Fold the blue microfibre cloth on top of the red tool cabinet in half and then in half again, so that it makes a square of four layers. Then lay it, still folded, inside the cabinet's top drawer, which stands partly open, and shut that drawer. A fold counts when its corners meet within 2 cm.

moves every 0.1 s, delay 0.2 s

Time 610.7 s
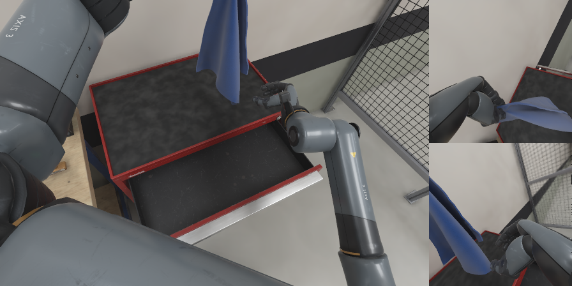C558 R533620362435550557566500575030t517524624i526569625m506570624r485570621e569622233 L509556396471595486515490402000t513460623i524449625m506448625r487453621e456540330

hold
hold
hold
hold
hold
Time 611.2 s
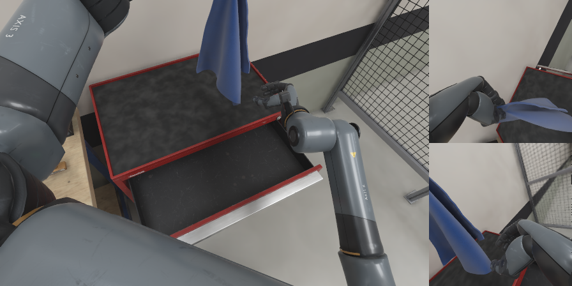C558 R533620362435550557566500575030t517524624i526569625m506570624r485570621e569622233 L509556396471595486515490402000t513460623i524449625m506448625r487453621e456540330

hold
hold
hold
hold
hold
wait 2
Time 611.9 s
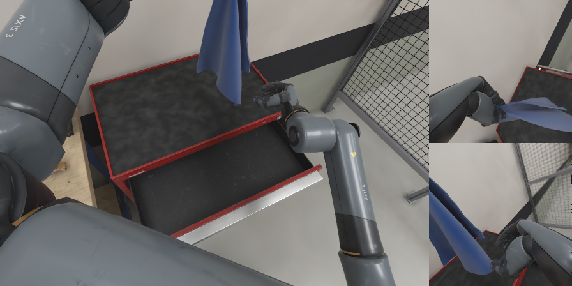C558 R533620362435550557566500575030t517524624i526569625m506570624r485570621e569622233 L509556396471595486515490402000t513460623i524449625m506448625r487453621e456540330

hold
hold
hold
hold
hold
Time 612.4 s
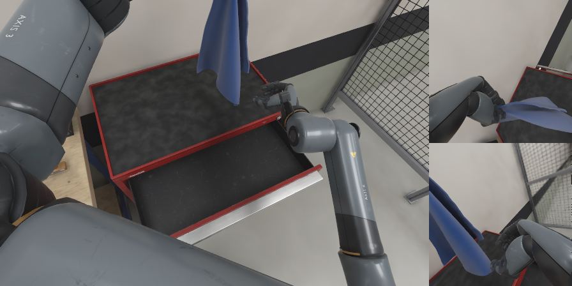C558 R533620362435550557566500575030t517524624i526569625m506570624r485570621e569622233 L509556396471595486515490402000t513460623i524449625m506448625r487453621e456540330

hold
hold
hold
hold
hold
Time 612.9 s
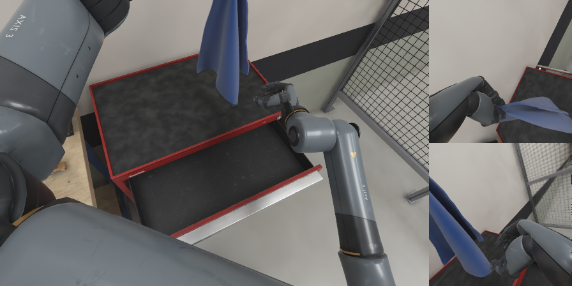C558 R533620362435550557566500575030t517524624i526569625m506570624r485570621e569622233 L509556396471595486515490402000t513460623i524449625m506448625r487453621e456540330

hold
hold
hold
hold
hold
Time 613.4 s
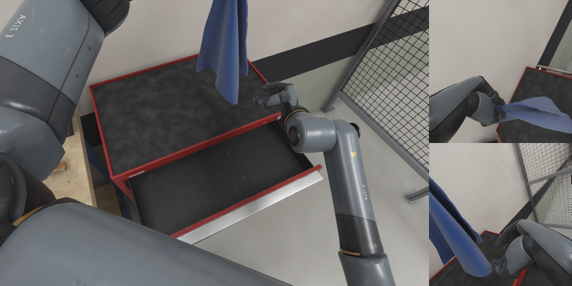C558 R533620362435550557566500575030t517524624i526569625m506570624r485570621e569622233 L509556396471595486515490402000t513460623i524449625m506448625r487453621e456540330

hold
hold
hold
hold
hold
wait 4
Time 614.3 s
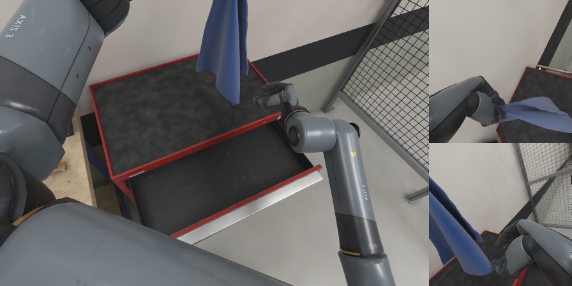C558 R533620362435550557566500575030t517524624i526569625m506570624r485570621e569622233 L509556396471595486515490402000t513460623i524449625m506448625r487453621e456540330

hold
hold
hold
hold
hold
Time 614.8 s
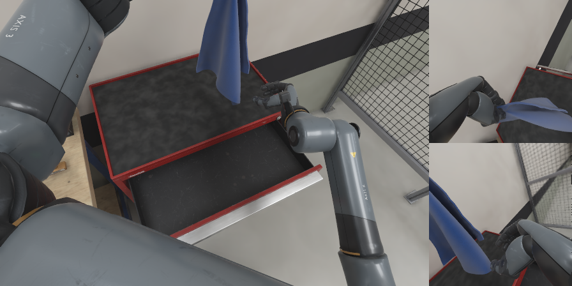C558 R533620362435550557566500575030t517524624i526569625m506570624r485570621e569622233 L509556396471595486515490402000t513460623i524449625m506448625r487453621e456540330

hold
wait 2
R500499507500499500500t500499500i500502500r500501500e509496509
R500497515500498501500e518491519
R501497519499497501500m500501500
R501497520499497501500
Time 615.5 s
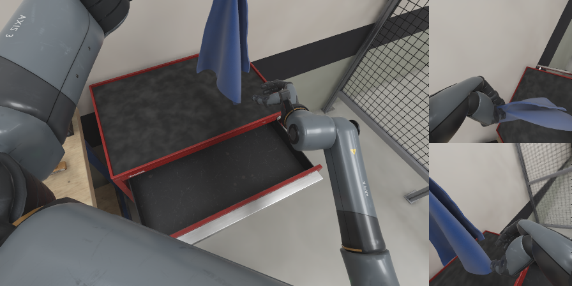C558 R533619365435550557566500576031t517523624i526570625m506570624r485570621e571621235 L509556396471595486515490402000t513460623i524449625m506448625r487453621e456540330

R500496520499497501500
R499496520499497500500
R499496520500497500500
R500496520500497501500
R501496520499497501500
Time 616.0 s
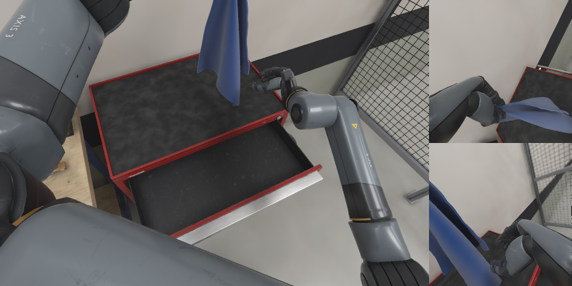C558 R533618376431550552561502579032t517523624i526571625m506571624r485571621e577616247 L509556396471595486515490402000t513460623i524449625m506448625r487453621e456540330

R501497519499497501500
R500497516500497500500
R500497512500498500500
R500498506
hold
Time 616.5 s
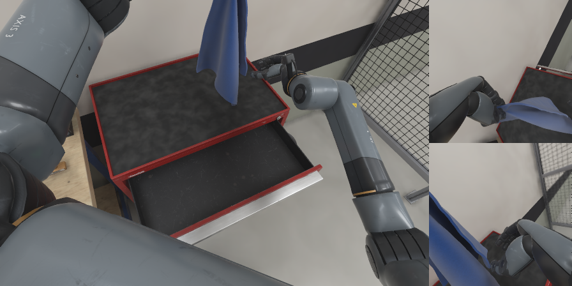C558 R533616385427550547556504583032t517523624i526571625m506571624r485571621e579609257 L509556396471595486515490402000t513460623i524449625m506448625r487453621e456540330

hold
hold
R500500500
hold
hold
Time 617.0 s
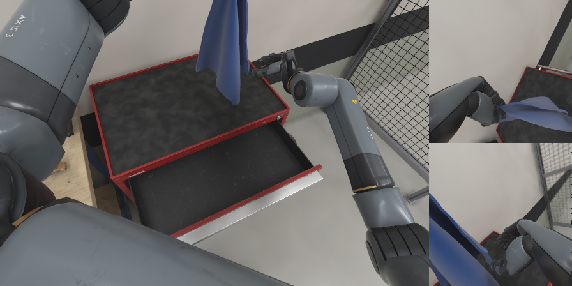C558 R533616386427550547556504583032t517523624i526571625m506571624r485571621e579608259 L509556396471595486515490402000t513460623i524449625m506448625r487453621e456540330

hold
hold
hold
hold
hold
